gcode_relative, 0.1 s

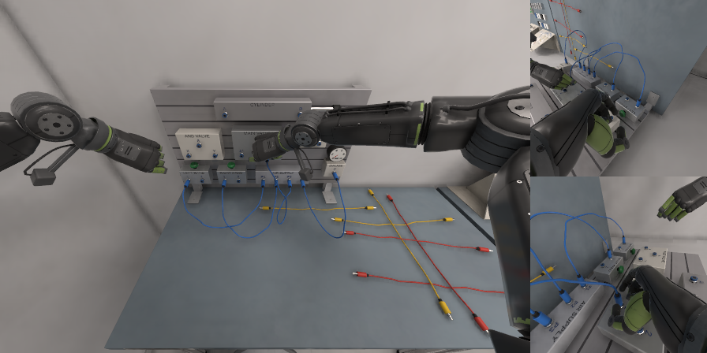R 604 -3 1098, 70 -3 -71, -9 99 -13, 15, tips 17 26 107, 17 67 108, 6 44 69, -10 40 61, -21 40 56. L 518 328 1144, 73 29 -62, 7 86 50, 13, tips 18 -27 107, 17 -67 108, 6 -44 75, -10 -40 66, -21 -39 60. Base. Head 0 40. Camera 109 2 1439, 76 0 -65, 0 -100 0

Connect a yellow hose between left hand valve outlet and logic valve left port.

T1 G91 G1 X0.0 Y0.0 Z0.0 A0.0 B0.0 C0.0 S13.0
T1 M100 (ring) 0.0 -0.2 1.0
T1 M100 (little) -0.3 -0.2 1.8
T2 G91 G1 X0.0 Y0.0 Z0.0 A0.0 B0.0 C0.0 S13.4
